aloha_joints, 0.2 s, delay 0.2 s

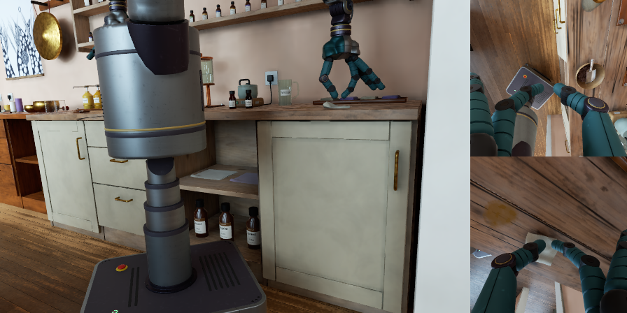R joints -26 70 -17 68 -3 50 36, 791 80 964, -1 0 -100, 97 -25 -1, 13, tips 0 -22 232, 37 163 207, 0 19 235, -37 164 206. L joints -6 15 -129 133 33 44 74, -119 602 1176, 0 1 -100, 79 61 0, 22, tips 0 27 232, 37 -160 210, 0 -24 234, -37 -164 207. Torso joints 241. Camera -14 -1203 992, 24 95 -20, 97 -25 -5
[-0.112, 0.267, -2.258, 2.315, 0.585, 0.766, 1.284, 0.11, 0.000, 0.027, 0.232, 0.037, -0.160, 0.210, 0.000, -0.024, 0.234, -0.037, -0.164, 0.207, -0.461, 1.222, -0.300, 1.189, -0.058, 0.870, 0.632, 0.06, 0.000, -0.022, 0.232, 0.037, 0.163, 0.207, 0.000, 0.019, 0.235, -0.037, 0.164, 0.206, 0.241]

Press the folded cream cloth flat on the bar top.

[-0.111, 0.267, -2.258, 2.315, 0.584, 0.765, 1.284, 0.11, 0.000, 0.026, 0.232, 0.037, -0.165, 0.205, 0.000, -0.023, 0.234, -0.037, -0.163, 0.207, -0.433, 1.250, -0.285, 1.183, -0.052, 0.848, 0.609, 0.06, 0.000, -0.022, 0.232, 0.037, 0.164, 0.207, 0.000, 0.020, 0.235, -0.037, 0.165, 0.207, 0.241]
